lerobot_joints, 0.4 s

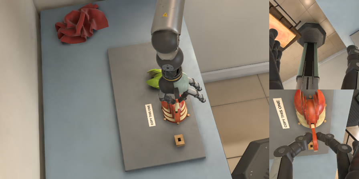R joints 19 100 -53 122 -58 -4 -21, 279 -477 122, -5 6 -100, -70 71 8, 4, tips 0 -11 145, 23 84 142, 0 10 146, -23 85 141. L joints 126 7 -107 95 -74 35 -93, 485 -19 403, 0 0 -100, 0 -100 0, 126, tips 0 76 145, 23 -74 147, 0 -74 147, -23 -74 147. Torso joints 853. Base. Camera 883 -119 1270, -41 -36 -84, -57 82 -8
{"right_j1.pos": 19.4, "right_j2.pos": 100.4, "right_j3.pos": -52.6, "right_j4.pos": 121.9, "right_j5.pos": -57.9, "right_j6.pos": -3.6, "right_j7.pos": -21.1, "right_grip.pos": 3, "right_thumb_x.pos": 0.0, "right_thumb_y.pos": -11.2, "right_thumb_z.pos": 144.9, "right_index_x.pos": 23.0, "right_index_y.pos": 84.3, "right_index_z.pos": 141.8, "right_middle_x.pos": 0.0, "right_middle_y.pos": 10.1, "right_middle_z.pos": 146.2, "right_ring_x.pos": -23.0, "right_ring_y.pos": 84.6, "right_ring_z.pos": 141.3, "left_j1.pos": 126.1, "left_j2.pos": 7.0, "left_j3.pos": -107.1, "left_j4.pos": 95.1, "left_j5.pos": -74.4, "left_j6.pos": 34.5, "left_j7.pos": -92.5, "left_grip.pos": 100, "left_thumb_x.pos": 0.0, "left_thumb_y.pos": 75.7, "left_thumb_z.pos": 144.9, "left_index_x.pos": 23.0, "left_index_y.pos": -74.1, "left_index_z.pos": 146.5, "left_middle_x.pos": 0.0, "left_middle_y.pos": -74.1, "left_middle_z.pos": 146.5, "left_ring_x.pos": -23.0, "left_ring_y.pos": -74.1, "left_ring_z.pos": 146.5, "t1.pos": 852.5, "forward.pos": 0.0, "left.pos": 0.0, "turn_left.pos": 0.0}

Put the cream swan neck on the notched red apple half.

{"right_j1.pos": 19.1, "right_j2.pos": 99.2, "right_j3.pos": -52.6, "right_j4.pos": 121.6, "right_j5.pos": -58.3, "right_j6.pos": -5.0, "right_j7.pos": -20.4, "right_grip.pos": 0, "right_thumb_x.pos": 0.0, "right_thumb_y.pos": -6.2, "right_thumb_z.pos": 142.6, "right_index_x.pos": 23.0, "right_index_y.pos": 84.0, "right_index_z.pos": 142.0, "right_middle_x.pos": 0.0, "right_middle_y.pos": 1.9, "right_middle_z.pos": 142.9, "right_ring_x.pos": -23.0, "right_ring_y.pos": 84.3, "right_ring_z.pos": 141.5, "left_j1.pos": 126.1, "left_j2.pos": 7.0, "left_j3.pos": -107.1, "left_j4.pos": 95.1, "left_j5.pos": -74.4, "left_j6.pos": 34.5, "left_j7.pos": -92.5, "left_grip.pos": 100, "left_thumb_x.pos": 0.0, "left_thumb_y.pos": 75.8, "left_thumb_z.pos": 144.9, "left_index_x.pos": 23.0, "left_index_y.pos": -74.1, "left_index_z.pos": 146.5, "left_middle_x.pos": 0.0, "left_middle_y.pos": -74.1, "left_middle_z.pos": 146.5, "left_ring_x.pos": -23.0, "left_ring_y.pos": -74.1, "left_ring_z.pos": 146.5, "t1.pos": 852.5, "forward.pos": 0.1, "left.pos": 0.1, "turn_left.pos": 0.0}
